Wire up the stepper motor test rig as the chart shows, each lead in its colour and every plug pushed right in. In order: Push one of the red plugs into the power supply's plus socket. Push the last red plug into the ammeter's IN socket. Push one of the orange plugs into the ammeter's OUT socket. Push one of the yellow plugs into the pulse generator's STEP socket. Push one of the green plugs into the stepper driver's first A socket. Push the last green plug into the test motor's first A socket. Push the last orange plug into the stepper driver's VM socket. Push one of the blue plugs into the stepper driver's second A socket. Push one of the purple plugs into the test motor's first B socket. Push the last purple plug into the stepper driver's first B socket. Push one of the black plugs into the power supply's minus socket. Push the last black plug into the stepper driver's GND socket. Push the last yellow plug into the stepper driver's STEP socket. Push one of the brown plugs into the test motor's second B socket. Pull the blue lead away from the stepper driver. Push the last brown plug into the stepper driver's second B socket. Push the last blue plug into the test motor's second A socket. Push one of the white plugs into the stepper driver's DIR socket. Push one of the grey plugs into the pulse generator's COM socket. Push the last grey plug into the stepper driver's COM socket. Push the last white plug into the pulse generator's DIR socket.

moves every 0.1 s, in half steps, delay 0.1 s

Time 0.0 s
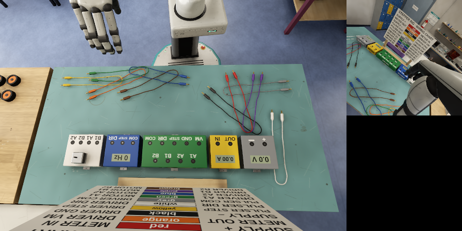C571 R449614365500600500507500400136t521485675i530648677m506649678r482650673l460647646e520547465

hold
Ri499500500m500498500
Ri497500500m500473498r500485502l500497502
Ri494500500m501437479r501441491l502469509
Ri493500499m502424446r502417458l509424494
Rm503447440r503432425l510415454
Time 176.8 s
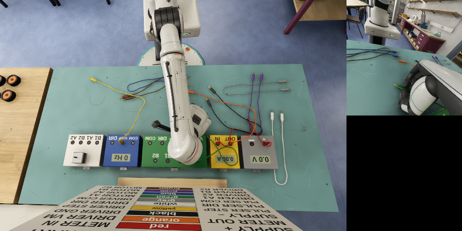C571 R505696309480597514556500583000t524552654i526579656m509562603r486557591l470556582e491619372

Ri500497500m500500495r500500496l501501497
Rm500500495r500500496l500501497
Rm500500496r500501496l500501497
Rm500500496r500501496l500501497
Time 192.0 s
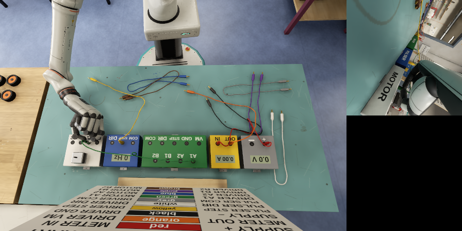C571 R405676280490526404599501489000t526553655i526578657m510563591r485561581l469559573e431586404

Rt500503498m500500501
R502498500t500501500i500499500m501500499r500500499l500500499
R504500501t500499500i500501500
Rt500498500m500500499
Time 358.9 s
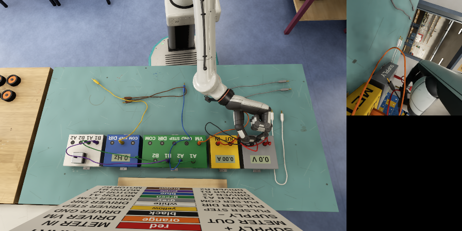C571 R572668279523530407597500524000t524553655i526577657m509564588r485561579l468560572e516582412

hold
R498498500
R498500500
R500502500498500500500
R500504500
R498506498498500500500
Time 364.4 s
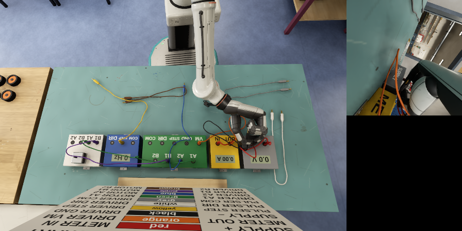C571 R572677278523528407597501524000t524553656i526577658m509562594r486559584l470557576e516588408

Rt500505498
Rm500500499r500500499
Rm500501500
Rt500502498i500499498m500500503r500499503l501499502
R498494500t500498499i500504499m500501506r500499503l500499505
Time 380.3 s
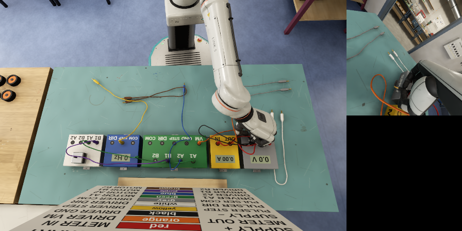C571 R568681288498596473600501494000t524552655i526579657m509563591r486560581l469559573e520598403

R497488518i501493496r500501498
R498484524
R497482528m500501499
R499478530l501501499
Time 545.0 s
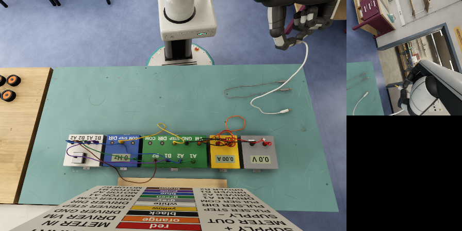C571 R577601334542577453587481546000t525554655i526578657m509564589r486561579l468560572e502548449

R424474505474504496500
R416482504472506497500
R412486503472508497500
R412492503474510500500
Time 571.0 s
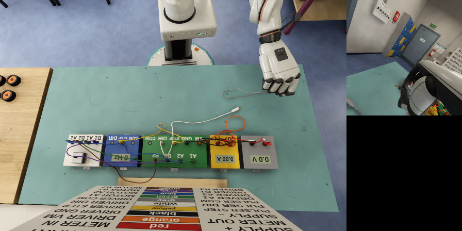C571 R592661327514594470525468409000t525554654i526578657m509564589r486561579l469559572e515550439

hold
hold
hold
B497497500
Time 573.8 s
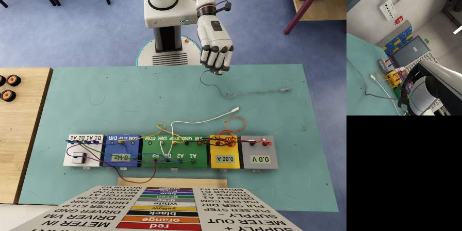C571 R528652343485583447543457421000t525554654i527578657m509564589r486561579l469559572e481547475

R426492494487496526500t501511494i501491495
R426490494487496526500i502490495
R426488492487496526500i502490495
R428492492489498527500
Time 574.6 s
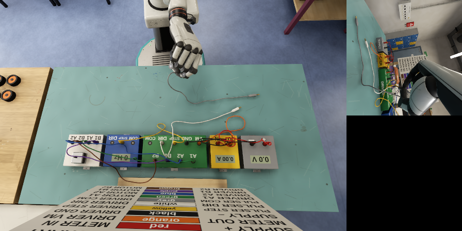C571 R494649337460561432564466432000t525554654i526578657m509564589r486561579l469559572e479547478

R414502479493496527500
R411504475493498527500
R412500471493498527500
R412500469495496528500
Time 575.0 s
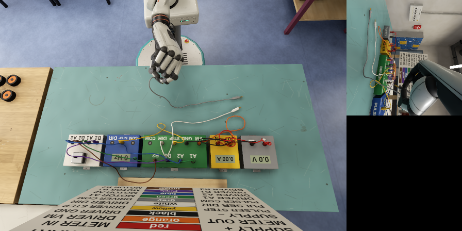C571 R474648331451548427573477435000t525554654i526578657m509564589r486561579l469559572e479548472

R421500464496496526500
R428504457496496524500
R436508445496494522500
R444514436499492520500
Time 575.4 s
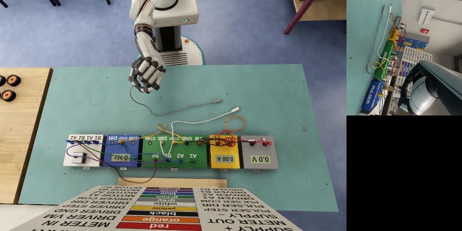C571 R458649321447537424579489440000t525554654i526578657m509564589r486561579l469559572e476550460

R457520428499488518500
R473522422497486516500
R486528416496486513500
R498532418496486512500
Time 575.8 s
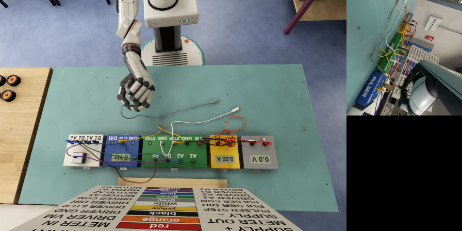C571 R451654303450529418585499448000t525554654i526577657m509564589r486561579l469559572e470556443

R505534422497490506500
R506534428498494502500
R502534441
R497532455
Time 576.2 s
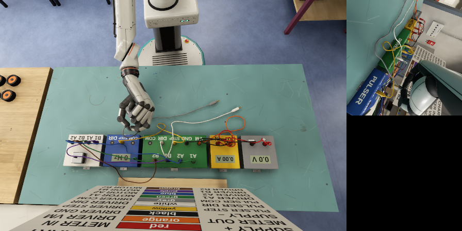C571 R451662287453527416588502452000t525554654i526577657m509564589r486561579l469559572e467566427

R495524469
R495518481
R497508491
Rt501510494i501492496
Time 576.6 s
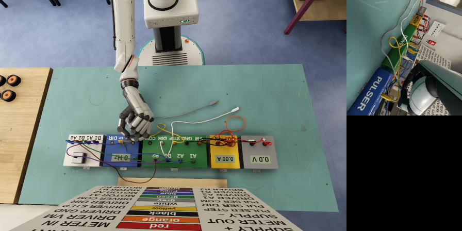C571 R450667281453527416588501452000t525554654i526577657m509564589r486561579l469559572e466570422

Rt501507496i501496498
Rt501505497i501497499
hold
R500498502
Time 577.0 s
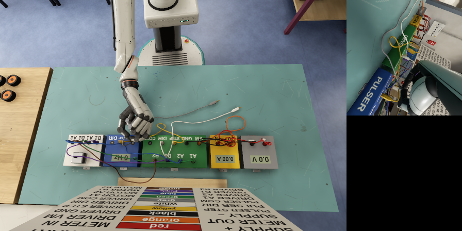C571 R450667281454527416588501452000t525554654i527578657m509564589r486561579l469559572e466570422

R502498502
hold
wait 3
R499496504
R499498506
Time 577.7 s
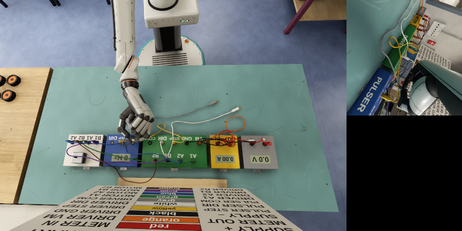C571 R450667281454527416588501452000t525554654i527578657m509564589r486561579l469559572e466570422

R499502506
R499504506500500498500
R497506506
R497506504
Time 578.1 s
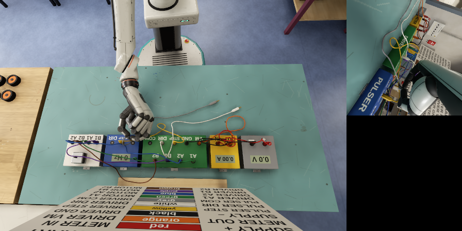C571 R450667282454527416588501452000t525554654i527578657m509564589r486561579l469559572e465570422

R500508502
R500506500
R502506500
R502506498
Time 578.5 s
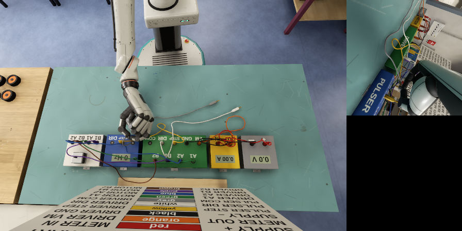C571 R450669282454527416588501452000t525554654i527578657m509564589r486561579l469559572e465571421

R503506496
R501506496
R501504496
R501502496
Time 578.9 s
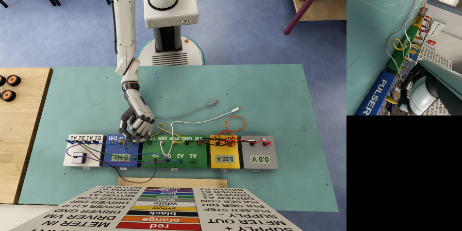C571 R450671281454527416588501452000t525554654i527578657m509564589r486561579l469559572e465573419

R501500496
R500500498
R500500498
hold
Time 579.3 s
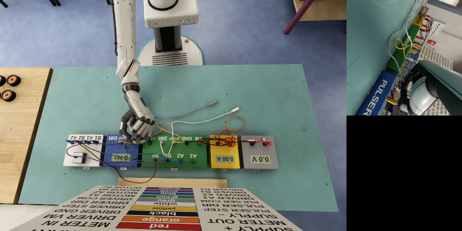C571 R450672280454527416588501452000t525554654i527578657m509564589r486561579l469559572e465573419

R500500502
R500502502
R500504502
R500504502t500505498i500494497
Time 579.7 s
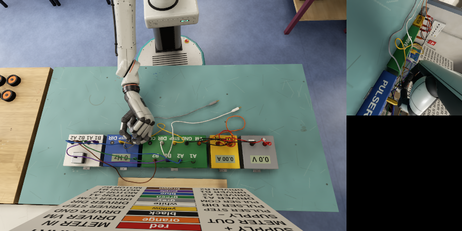C571 R450672280454527416588501452000t525554654i527578657m509564589r486561579l469559572e465574418

R500504502
R500502502
R499500504
R499500504
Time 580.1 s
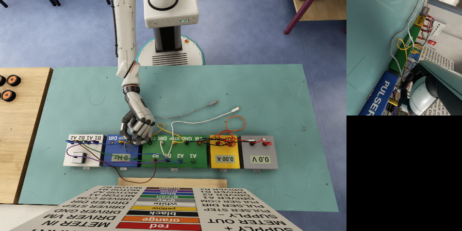C571 R450673280454527416588501452000t524553655i526578657m509564589r486561579l469559572e465574418

hold
hold
hold
hold
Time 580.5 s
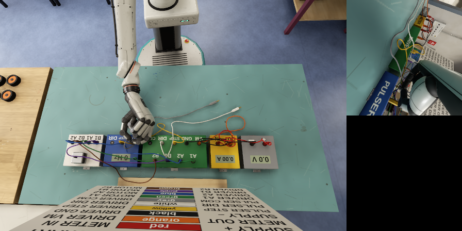C571 R450674280454527416588500452000t524554655i526578657m509564589r486561579l469559572e465574418

hold
hold
hold
hold
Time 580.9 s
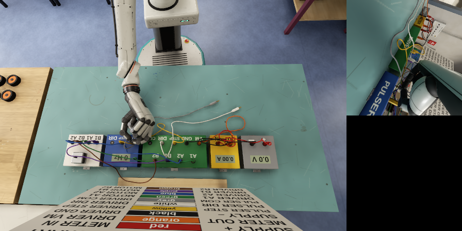C571 R450674280454527416588500452000t524554655i526578657m509564589r486561579l469559572e465574418

hold
hold
hold
hold
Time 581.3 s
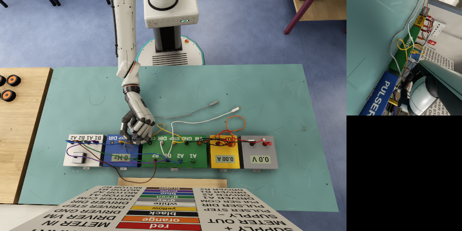C571 R450674280454527416588500452000t524554655i526578657m509564589r486561579l469559572e465574418

hold
hold
Rt501506497m500499501
R500500502t501509496i502490495r499500500
R500504502t501510496
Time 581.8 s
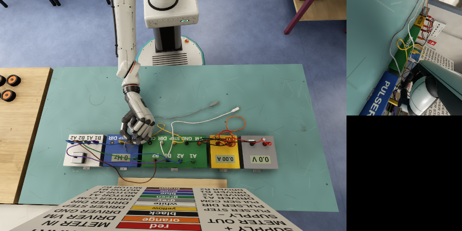C571 R450674280454527416588500452000t524554655i526578657m509564589r486561579l469559572e465574418

R500506502t501511495i502489494
R500508502t502513493i503487492
R500512502t502515492i503485491
R500512502t503517491i504483490
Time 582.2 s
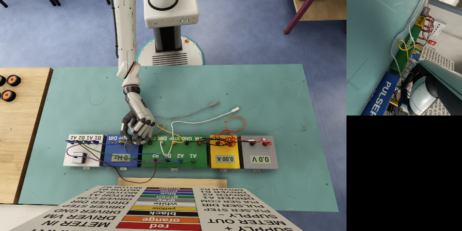C571 R450675280454527416588500452000t524554655i526577657m509563589r485561580l469559572e465575417

R499512504t503519489i504481488
R500514502t504521488i505479487m500501499
R500516502
hold
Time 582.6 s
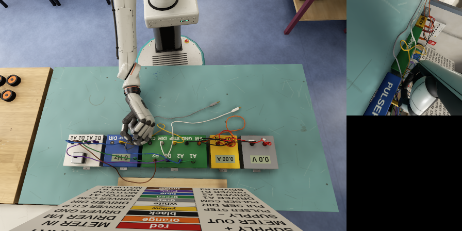C571 R450676280454527415588500452000t524554655i526577657m509564589r485561580l469559572e465576416

R500512502r500501499
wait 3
R499504504t503518491i504483490
R499502504t503513493i503487492l500501499
R500500502t502510495i502489494
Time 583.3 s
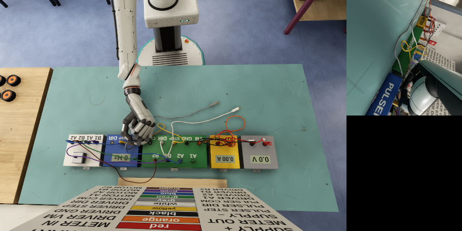C571 R450677280454527416588500452000t524554655i526577657m509564589r485561579l468560572e465576416

R500496502t502508496i502491495
R500494502t501507497i501492496
R498492502t501505497i501494497
R500490502t501503498i501496498m500499501r500499501l501499501
R500488502498500500500m500499503r500499503l501498503
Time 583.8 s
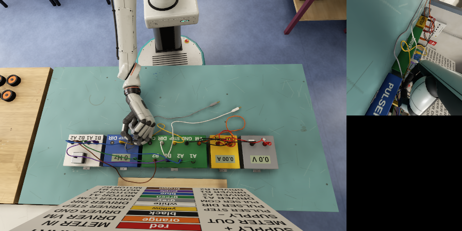C571 R450677280454528416588501452000t525553655i526577657m509564589r485561579l468560572e465576416

Rt500504498m500499504r500499503
Rl501499502
R500494500t499505498
hold
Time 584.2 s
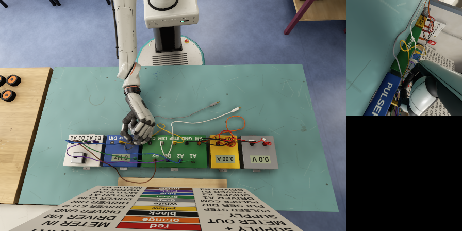C571 R450676280454527415588500452000t526553655i526577657m509563592r485560582l469558575e465576417

hold
Rt499503498i500498498m500500503r500499502l501499502
Rt499500499i499503499r500501505l501498505
R500498502t499497500i499506500m499499510r500499507
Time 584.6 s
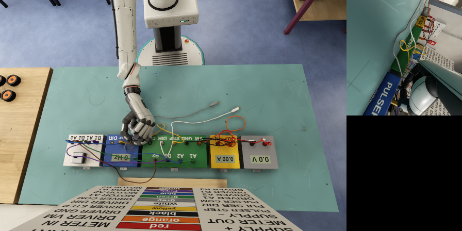C571 R450675280454527415588500452000t526553655i526578657m509563594r486559584l469557576e465576417

R500500502t499497500
Rt499497500m500500507r500499503l500500502
Rm500500503r500500503l500500502
R499498504m500500503l500500502
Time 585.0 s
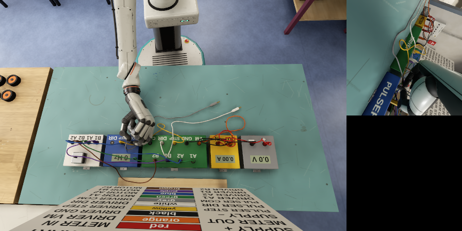C571 R450675279454527415588500452002t524550654i526584657m509562603r486559590l469556580e465576417

R499494504r500499502l501500502
R500490502t500501500r500499502l501500503
R500490502t500501500
R502490502r500499501
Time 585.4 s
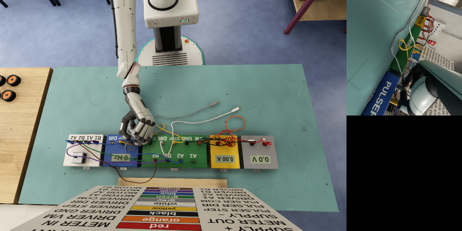C571 R450674280454527415588500452002t524550654i525584657m509562606r486558593l470556584e465575417

R501490504
R500492502
hold
hold
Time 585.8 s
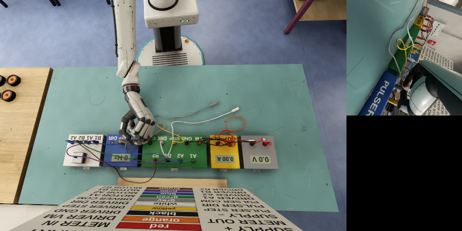C571 R450673280454527415588500452001t524550654i525584657m509562606r486557594l470556584e465574418

hold
R505498509
R508498513
R511494520
